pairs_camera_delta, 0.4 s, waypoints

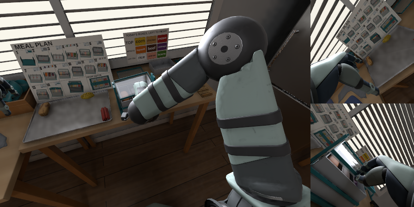R -73 -46 585, -10 12 99, -23 -97 9, 0, tips 13 33 104, 20 43 105, 6 46 106, -8 36 47. L -442 -5 398, -1 70 71, 43 64 -63, 54, tips 12 6 104, 13 -83 106, 5 -36 62, -8 -34 55. Base. Head -20 46. Camera 514, 0 -70 -72

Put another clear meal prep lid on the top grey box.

R: position x=+1 y=+1 z=+1 rotation rx=-1.3 ry=+1.0 rz=-0.2 thumb thumb_x=+4 thumb_y=+13 thumb_z=-5 index index_x=-2 index_y=-9 index_z=-4 middle middle_x=-1 middle_y=-7 middle_z=-4 ring ring_x=+0 ring_y=+0 ring_z=+0 | L: position x=+0 y=+0 z=+0 grip=-1 thumb thumb_x=+0 thumb_y=+0 thumb_z=+0 index index_x=-1 index_y=-2 index_z=+0 middle middle_x=+0 middle_y=-1 middle_z=+0 ring ring_x=+0 ring_y=+0 ring_z=-1 | base forward=+0 left=+0 turn_left=+0.0
